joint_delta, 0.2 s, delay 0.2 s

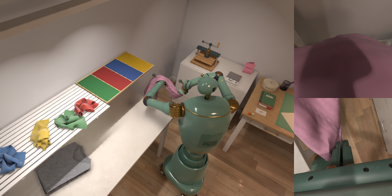R joints 119 3 -100 107 107 -95 97, 468 66 908, 38 6 -92, 57 -80 18, 3. L joints 74 38 -61 89 48 -91 100, 720 301 861, 71 28 -64, 43 -90 8, 3. Torso joints 206. Base. Camera -927 742 2302, 69 -17 -70, -16 -98 8

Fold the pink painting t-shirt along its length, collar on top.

R501496498493519495492502 L512506503514566470511497 B500500500
